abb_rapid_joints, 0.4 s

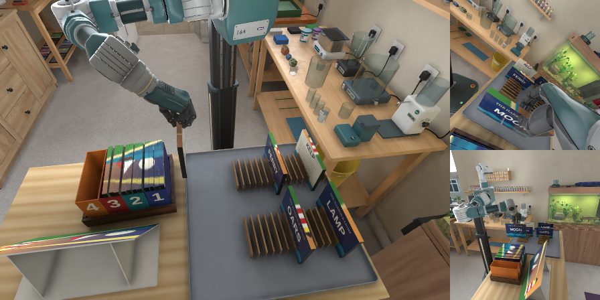R joints 112 97 -109 113 -60 75 118, 367 -335 314, 1 -1 -100, 26 97 0, 9, tips 15 36 123, 23 59 125, 6 59 125, -10 42 56, -22 42 51. Torso joints 845. Base. Camera 856 -416 757, -60 27 -76, 40 92 1
MoveAbsJ [112.5,97.2,-109.1,113.3,-59.7,75.0,118.1], vmax, fine, tool0;
g_MoveTo 8.7;
Set_thumb [14.8,35.5,123.4];
Set_index [23.3,59.1,124.9];
Set_middle [5.8,59.3,124.6];
Set_ring [-10.1,42.1,56.2];
Set_little [-21.9,42.0,51.0];
Set_torso [844.6];
Set_base [0.0,0.0,0.0];

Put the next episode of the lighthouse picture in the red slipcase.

MoveAbsJ [114.9,103.3,-107.9,96.8,-59.6,90.7,99.8], vmax, fine, tool0;
g_MoveTo 0.0;
Set_thumb [16.9,53.6,116.4];
Set_index [21.7,48.8,121.0];
Set_middle [5.4,50.2,120.4];
Set_ring [-10.5,41.6,56.8];
Set_little [-21.4,41.7,51.4];
Set_torso [846.7];
